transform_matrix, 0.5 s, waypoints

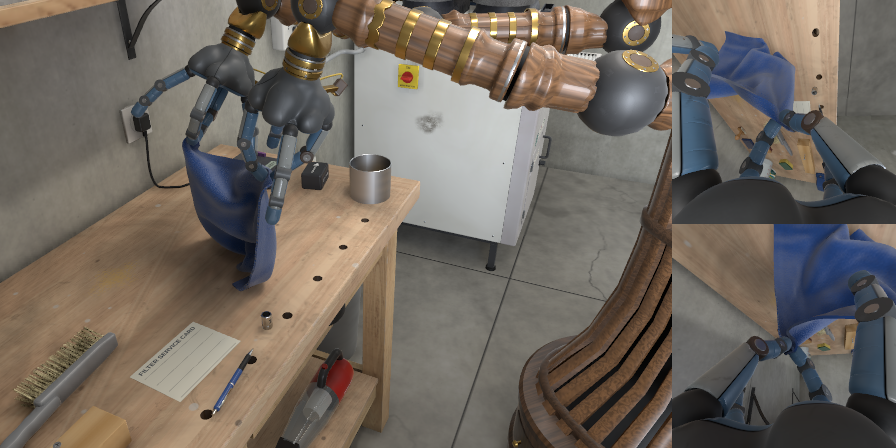R 1039 -284 409, 54 15 -83, 30 89 35, 1, tips 0 2 175, 116 0 177, 1 23 173, -115 0 177. L 942 -74 411, 27 -15 -95, -93 22 -30, 1, tips 0 3 178, 116 0 176, 2 -17 177, -115 0 177. Camera 1122 749 820, -28 -81 -52, -94 34 -2
right matrix: -0.786 0.298 0.542 1.039 0.439 0.886 0.149 -0.284 -0.436 0.355 -0.827 0.409; gripper: 0.001; thumb: 0.000 0.002 0.175; index: 0.116 0.000 0.177; middle: 0.001 0.023 0.173; ring: -0.115 0.000 0.177
left matrix: -0.254 -0.928 0.271 0.942 -0.964 0.219 -0.153 -0.074 0.082 -0.300 -0.950 0.411; gripper: 0.001; thumb: 0.000 0.003 0.178; index: 0.116 0.000 0.176; middle: 0.002 -0.017 0.177; ring: -0.115 0.000 0.177

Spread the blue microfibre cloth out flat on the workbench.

right matrix: -0.536 0.428 0.728 1.109 0.683 0.727 0.075 -0.259 -0.497 0.537 -0.681 0.451; gripper: 0.000; thumb: 0.000 0.024 0.157; middle: 0.000 -0.006 0.155
left matrix: 0.044 -0.933 0.358 0.969 -0.983 -0.104 -0.149 -0.054 0.176 -0.346 -0.922 0.451; gripper: 0.000; thumb: 0.000 -0.024 0.157; index: 0.116 0.000 0.177; middle: 0.000 0.020 0.149; ring: -0.116 0.000 0.177
